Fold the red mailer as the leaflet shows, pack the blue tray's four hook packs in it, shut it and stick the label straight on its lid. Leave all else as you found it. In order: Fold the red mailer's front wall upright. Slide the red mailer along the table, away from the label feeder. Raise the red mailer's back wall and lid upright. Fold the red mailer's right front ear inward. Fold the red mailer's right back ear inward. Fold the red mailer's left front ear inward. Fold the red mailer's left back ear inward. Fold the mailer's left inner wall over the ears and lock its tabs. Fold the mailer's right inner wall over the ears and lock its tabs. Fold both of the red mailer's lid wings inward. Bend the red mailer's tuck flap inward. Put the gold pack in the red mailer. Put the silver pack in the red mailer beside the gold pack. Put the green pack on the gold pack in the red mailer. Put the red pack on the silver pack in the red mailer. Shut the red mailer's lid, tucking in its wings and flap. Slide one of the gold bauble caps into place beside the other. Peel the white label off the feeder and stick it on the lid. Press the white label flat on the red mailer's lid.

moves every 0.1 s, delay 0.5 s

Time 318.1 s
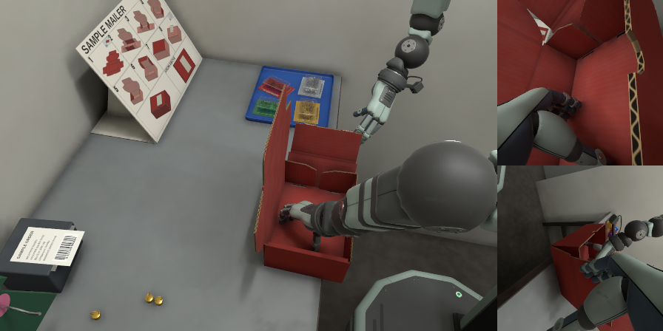C547 R563653423449585513483505402080t513489603i518587605m503589605r489591602e592545451 L529682370490599496552501415081t513507604i518415605m503412605r489415603e547574312

R487495485496503490500 Lt500489502i500506501m500505501
R487496485497503491500 Lt500486503i500508502m500506501
R490499486498502494500m500502499 Lt500487503i500507502
R493501486499501496500 Lt501488502
R494503487i500502499
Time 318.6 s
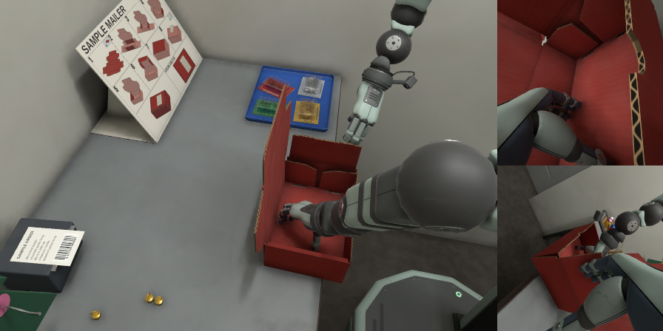C547 R556650414468594508479501402080t513489603i518587605m503589605r490591602e589538439 L529682370491599496552501414081t513507604i517415605m504409605r489415603e547574312

R494503488499500498500i500503499m500502500 Lt501486502i500508501m500505501
R495505490i500504498 Lt501480502i500511501m500507501
R497508491i500506498 Lt501475501i500515501m500509501
R498509491 Lt501479502i500511502m500505501
R498509491i500505498 Lt502487501i500506501m500502500
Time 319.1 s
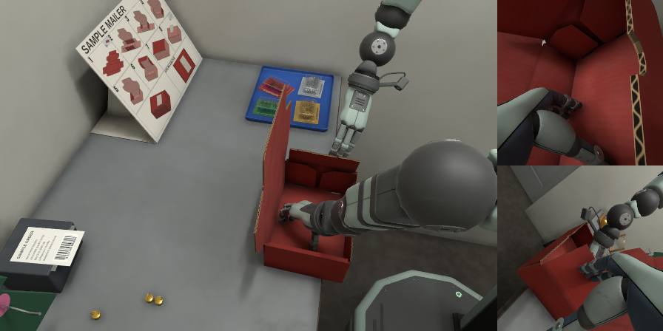C547 R551650407479598506476500403080t513489603i518586605m504590605r490591602e586539433 L529682370490599496552501414077t512503605i517417606m503411605r489415603e547574313

R498511492i500505498m499501500 Lt502495501i501502501m500499500
R499513494 Lt502499500i501500500m500498500
R500513495i500502499 Lt502501500i501498500m500497500
R500513496501500500500i500499500 Lt502503499i501497499
R499513498i500498501 Lt502504499i501496499m500497499
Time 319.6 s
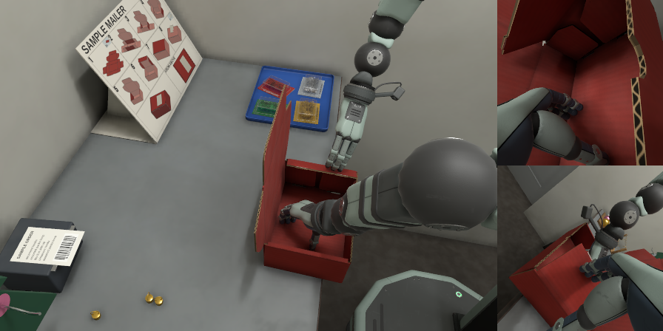C547 R550653402480598504476500403080t513489603i517589604m504590605r490591602e583542431 L529681370491599495552501415065t511497606i517421607m503418606r489415603e547573313

R499513500m501500500 Lt502504499
R499513501m501499500 Lt501505499i500495499
R499512501
R500508501
Lt502504499
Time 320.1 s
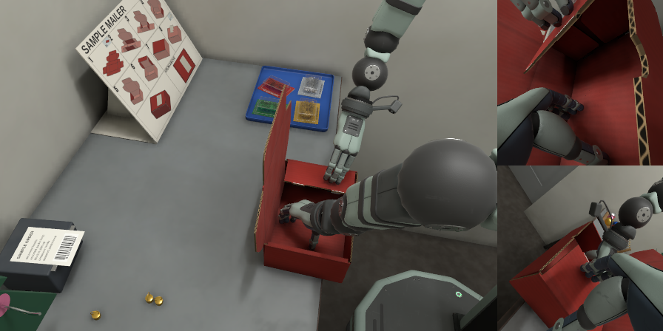C547 R549660400480598505476500403080t513489603i517588604m502591605r490591602e579548430 L529681370491599496552501414068t511499606i517421607m503415606r489415603e547573313

hold
hold
R499501498t500503501i500496501m500496500r500496500 Lt502505500
R498502496t500505502m500498501r500493500
R498504496t500519504i500489503m500494501
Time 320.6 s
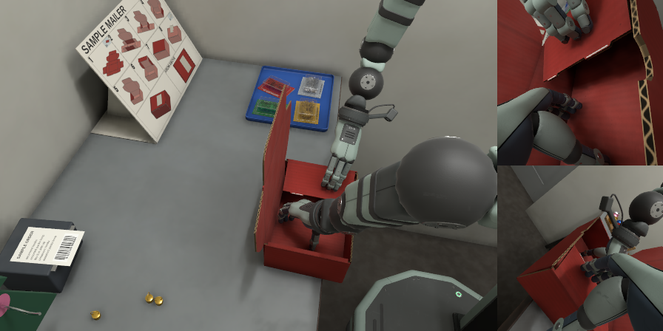C547 R549665400480598505476500403080t513489603i518590604m503590605r490591602e577552431 L529682370491599495552500415073t511501605i517417606m503414605r489415603e547573313

R499504496t500529503i499483503m500490500r500495500
R499504496t501539500i499476503m500486500r500496500 Li501500500
R498504496t502534496i499479501m500488499r500496500 Lt501501500
R498504496t502525493i500482499m500491499r500496500
R498504494t499493497i501494497m500490500r500484500
R498506494t499487496i501500496m500496500r500489500 Lt501500500i501501500
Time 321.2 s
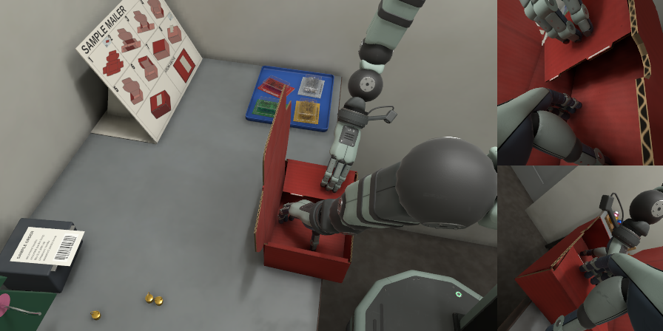C547 R549666399480598505476500403074t513499606i518585605m503586606r490584602e577553430 L529682370491599495552501414077t511504605i517416606m503413605r489415603e547574313

R499507495t499495497i501492497m500489501r500484500 Lt502499500
R500508498t499497497i500496498m500495500r500493500
R500507501t500499500i500498500m500500499r500499500 Lt502500500
R501507502t501504501i500499501m500503499r499500500 Li500501500
R501507503r500498500
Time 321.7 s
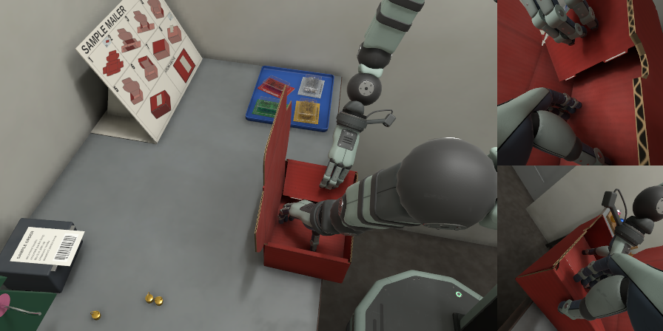C547 R548667398480598505476500403036t513517605i517565606m503569605r490573602e576555429 L529682370490599495552501415077t511504605i517416606m503413605r489415603e547574313

R501506503t501506501i500497501m500499500r500496500 Lt501501500
R501506502t500505500i500496500m500497500r500495500 Li500500501
R502506503t500505500i500496500m500496500r500496500
R502505504i500496499r500496500
R502505504t500504499i500495500m500497500r500497500
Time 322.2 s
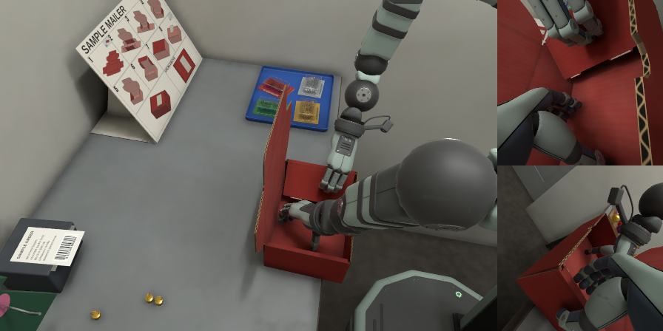C547 R548671398480598505476500403039t513513604i518564604m503565605r489565602e575559429 L529682370491599495552501415077t511504605i517416605m504413605r489415603e547574313

R501505504t500504499i500495500m500497500r500497500 Lt502500500i500501500
R501504504i500495500r500497500 Lt502498501m500501501
R501502504t500503500i500495500m500498500r500497500
R501502503t500504500i500494499m500497500r500499500 Lt502499500
R501502504t500505500i500493499r500498499
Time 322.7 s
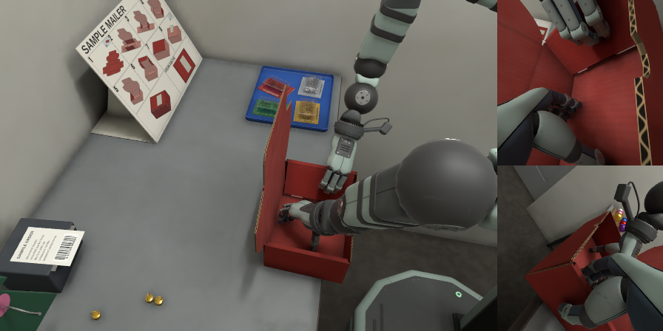C547 R548674399480598505476500403029t513520604i518561605m503562605r489558602e574561430 L529682370491599495552501414077t511504605i517416606m503413605r489415603e547574313

R500504504t500506499i500492499m500496500
R499506504t500506498i500491498m500496499
Rt500507498i499490498m500495499 Lt501500500
R500505504t501508498 Lt501501500
Rt501509498i499490498
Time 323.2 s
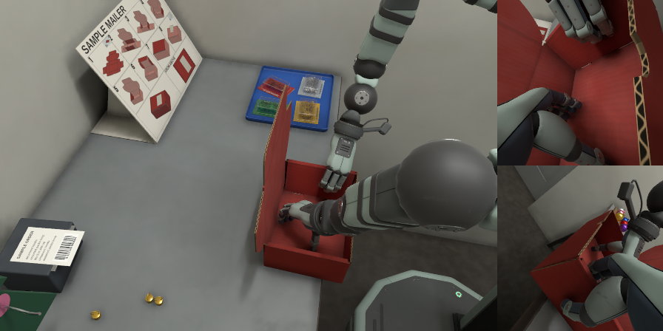C547 R548675400480598505477500403022t513524603i518559605m504559605r489557602e574562431 L529682370491599495552501414077t511504605i517416606m503413605r489415603e547574313

Rt501510497i500489497 Li501500500
Rt501511496i500488497
Rt501512496m500495499 Lt501501500
Rt501513496i500487497
Rt501514495m500494498
Lm500501500
Rt501516494i499485496r500498500 Lt501502500
Rt502517494m500493498
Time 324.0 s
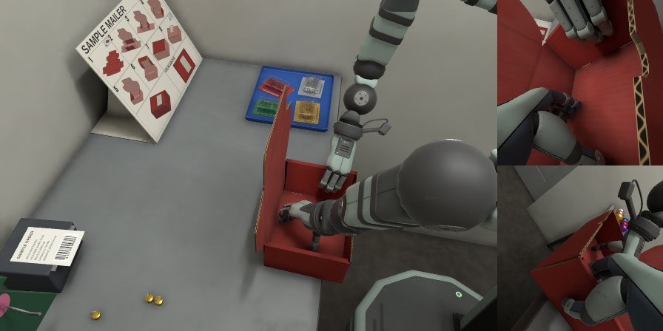C547 R548675400480598504477499403019t513526603i518558605m503557605r489556602e574563432 L529682370491599495552501415077t511504605i518415605m503413605r489415603e547574313

hold
Rt502519493i500484495r501497499
Lt502500500i500501500
Rt502521492i499483495m501493498r501497499
Rt502522491
Rt502523490i499482494m501492497
Lt502501500
Rt503524489i500481493
Rt503525488i499480493m500491497
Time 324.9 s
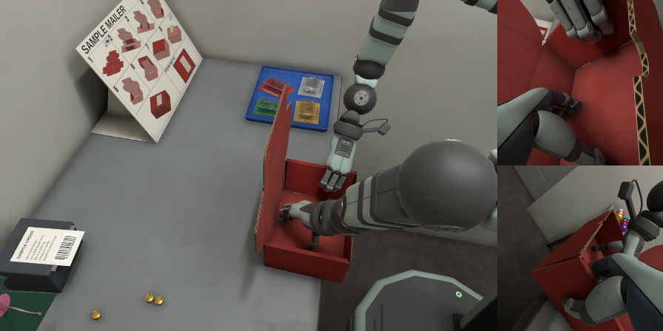C547 R548675400480598504477499403018t513526603i517557605m504557604r490555602e574563432 L529682370491599495552501415078t511504605i518415605m503412605r489415603e547574313

Rt503526488 Li500500501
Rt503527487i499479493m500490497
hold
Rt504529485i501478492r500496499 Li500501500
Lt501498501i500502501m500502501
Rt504530484i500477491m500489496 Lt501497501i500503501
R501504503t503531483
R501503504t503532482i497476490 Lt501496501m500503501
Lt502492502i500505501m500504501
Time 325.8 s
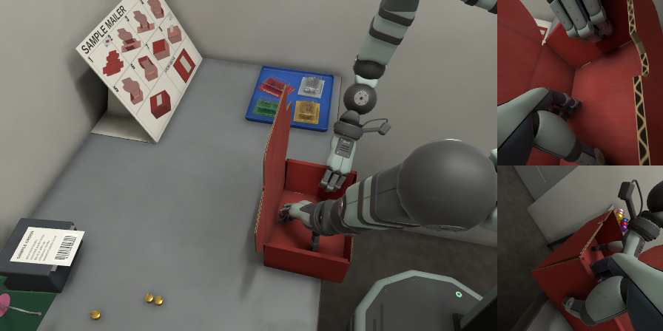C547 R548675400480598504477499403017t513527603i516557605m503557604r490555602e574563432 L529682370491599495552501414078t511504605i518415606m503412605r489415603e547574313

R501503504 Lt502489502i500506501m500505501
R502502503 Li500507501
Li500506501
R502501502 Lt501491501i500505501
Rt503531482i491478490m501491497r500497500 Lt502493501m500504500
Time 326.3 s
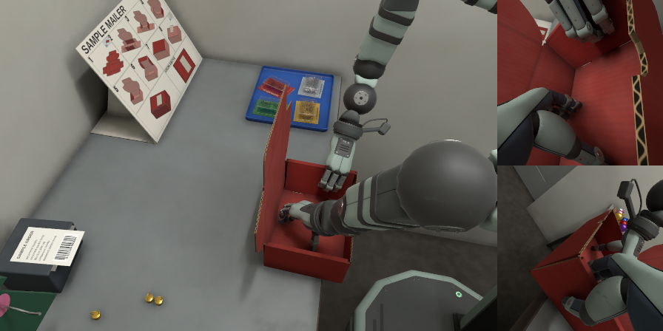C547 R548675401480598504476499403016t514527603i525556605m503556604r490555601e574562432 L529682370491599496552501414077t511503605i517416606m503412605r489415603e547574313

Rt504528484i491479490m501491497 Lt502495501i500503501m500502500
Ri493477490m501490497 Lt502496501i500502501
Rt505526486i497479490r500497499 Lt502498500i500501500
Rt504520491i498483493m500492497 Lt502500500m500500501
R499501500t505523488i499483492m500492496
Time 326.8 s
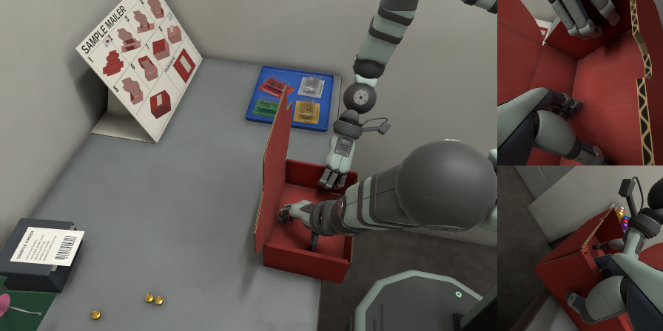C547 R548675402480598505476500403003t514534601i525549603m503550603r490552601e574562432 L529682370491599496552501414075t511503605i517417606m503414605r489415603e547574313

R499503500t505526485i500481491m500490496r500497499 Li501499499
R499504500t506530482i503480491m500489495 Lt502500500m500499500
R500506500 Lt502501500
R500507500r501497499 Li500498499
R501509500i499479490
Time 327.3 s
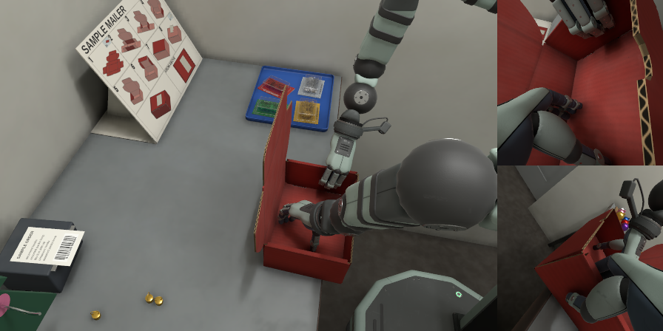C547 R549675402480598505476500403004t513533602i515549604m504550604r490551601e574562432 L529682370491599495552501414074t511503605i517418606m503415605r489415603e547574313

R501510500 Lt502501500
R501511501t504530481m500491496
Lt502502500i501497499
hold
hold
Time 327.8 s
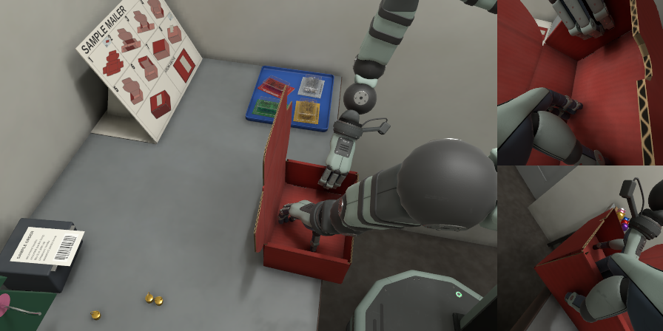C547 R548675402479598505477500403003t514533602i518549604m504549603r490550601e574563432 L529682370490599495552501414075t511504605i517418606m503415605r489415603e547574313

R501508501 L503499497t502492501i500504500m500501501r500502500
R501506501 L503491497t502481501i500511501m500505501r500504500
R502504501 L501482498t503465498i500520500m501510501
R502503500 L501476498500499500500t503458492i500522498m501513500r500504500
L501468496502497498500t503467491i500518496
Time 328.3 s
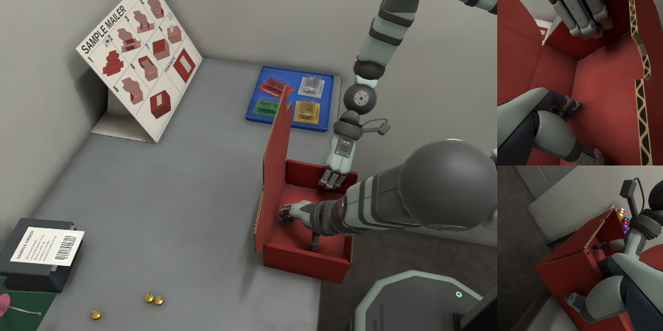C547 R548676401479598504477499403003t513533602i517548604m503549603r490550601e574563432 L529682370490599495552501414075t510504605i517418606m503415605r489415603e547574313

R502503500 L500461494503495495500t499510500i501500498m500515499r500517500e506472480
L500459492504494494500t498525503i501491499m500508499r500514500
R500503500 L500461490504494494500t498521504i501495500m500510499r500516499
R494503503 L496472486507493493500t499512501i500496500m500502500r500505499
R488502505500500500500 L492483482510491491500i500498500m499500500r500501500
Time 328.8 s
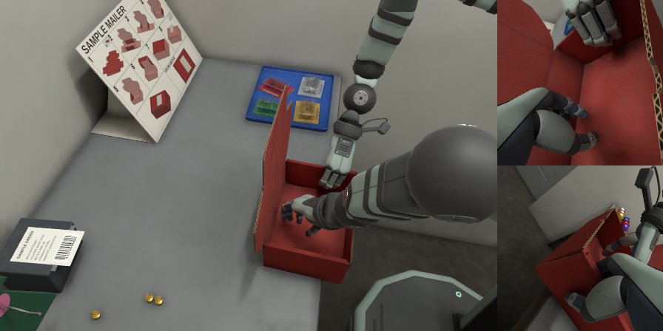C547 R548676402480598505477500403003t514533602i517549604m503549603r490550601e574562432 L530672368493600496554500416014t514462601i517444606m504427606r489420602e549564310

R485501506 L489490479511490490500t500507500i500494500m500495500r500495500
R484501506500499500500 L489491479511490490500t500502500i500498500m500499500r500499500
R485500506 L490491480511490491500t500504500i500497500m500497500r500497500
R486500507 L489491481511490491500t500501500i500499500m500499500r500499500
R485501507 L489491480512490491500t500505500i500495500m500495500r500495500
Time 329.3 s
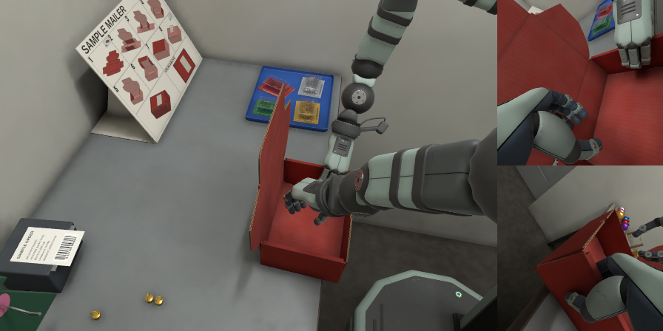C547 R546675403480598505477500403003t514533602i517549604m503549603r490550601e574563432 L528654362506600507564502424034t512484604i518437605m504437605r489436602e553554294

R484501507501499500500 L490491479512491491500t500501500i500499500m500499500r500499500
R485501506 L489492479511491491500t500504500i500496500m500496500r500497500
R486501506 L489492480511490490500t500501500i500499500m500499500r500499500
R487501507500500500500 L489492480511490490500
R488501507t503528484i500481491m501492497r500498500 L489492481511490491500t500499500i500501500m500501500r500501500
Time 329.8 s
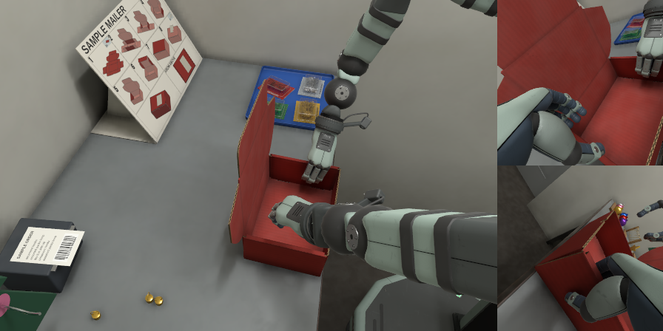C547 R537675406480598504478500402003t514533602i517549604m503549604r490550601e574565433 L522649352520593530578504438043t512488604i518433605m503433605r489432602e557557276

R493501505t502521490i500485494m501494498r500499500 L490495484512491493500
Rt501514494i500490496m500496498 L491498488512493495500i500502500
R501501501500500500500t500505498i501496499m499499499r500500499 L491498490512493496500t500496500i500502500m500501500r500501500
Rt500501500i499500500m499500500 L491498491511493496500t500498500r500501500
Rt500500499r500501500 L491498491511493496500t500496500i500502500m500501500r500502500
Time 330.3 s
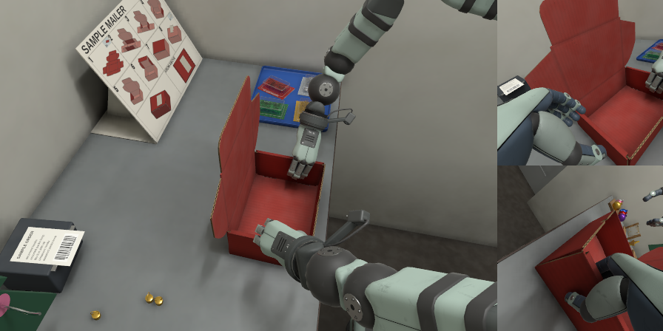C547 R529675409480598505479500402003t514533602i517549604m503549604r490550601e574569434 L516645341528580553589500454048t512491604i518430605m503430605r489430602e563562264

R501501501i500500499m500501500 L491498491512493497500t501492500i500505500m500503500
Rt500500499i500500499r500501500 L490498490512493497500t501500500i500501500m500500501
Rt500499500i500502500m500503500r500503500 L490498490512494496500t500496500i500503500m500502500r500502500
Rt500493501i500507500m500507500r500507500 L490498490512494496500t500503500i500499500
Rt499486502i501512501m500511501r500511501 L491497491511493496500
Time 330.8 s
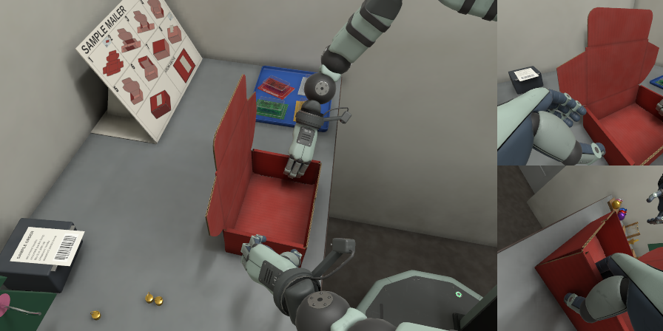C547 R528675410480598504480500402006t514531603i516550605m503550604r490550601e574569434 L510643336526563573594501466044t512488604i518432605m503432605r489432602e566571258

Rt499484502i501513500m500513501r500512501 L495498495i500499500m500501500
Rt499486502i501511501m500512501r499512501 L500499499502499500500
Rm500507501
Rr500504500
Rt500498500i500501500r500501500 L501499501
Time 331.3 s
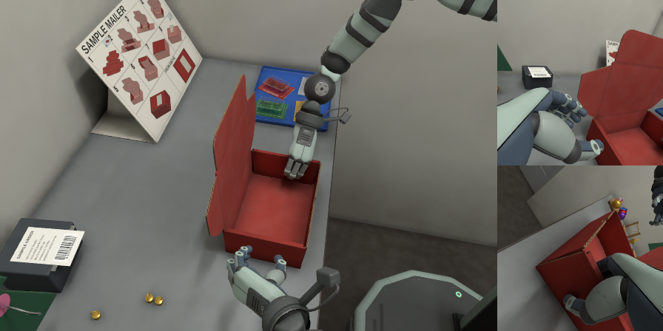C547 R528676410480598505479501402019t514525603i517557605m503557604r490557601e574569434 L504641331520544588598500478039t513486604i518435605m503434605r489434602e567579255

hold
hold
L502498502
hold
hold
L501499500
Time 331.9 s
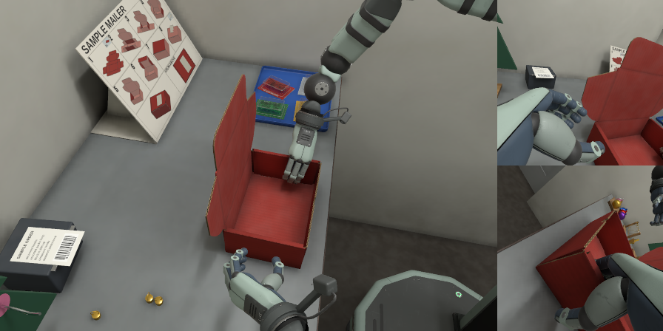C547 R528676410480598505479500402044t512511605i517568606m503568606r490568602e574569434 L504641330519542589598500479040t513487604i518434605m504434605r489434602e567580255

hold
R501493501499500500500
R501482502497501500500
R501474503496501500500
R501472502496501499500
R501472502496501499500
R501472502496501499500
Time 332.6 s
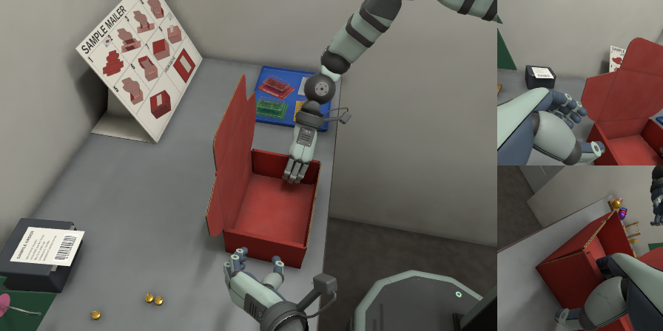C547 R528676410480598504479500402044t512511605i517568606m503568606r490568602e574568434 L504641331519542589598500479040t513487604i518434605m504434605r489434602e567580255

R501476504495504497500
R500484507493509493500
R499491509491511489500
R499494511491512488500
R499494511491513488500
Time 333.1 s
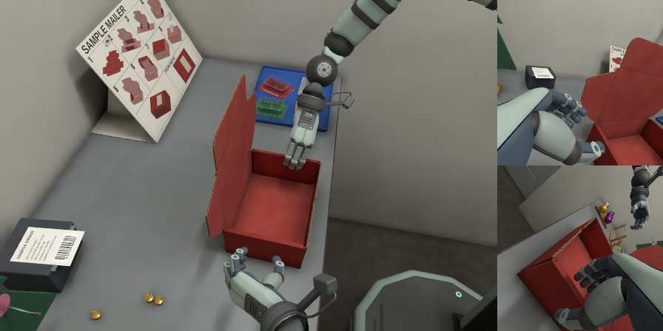C547 R528662410481598498477494403044t512511605i517568606m503568606r490568602e578558437 L504641331519542589598500479040t513487604i518434605m504434605r489434602e567580255

R499494510491512489500
R499493509492512489500
R498493510492512488500
R498493510491512488500
R498493510491513488500
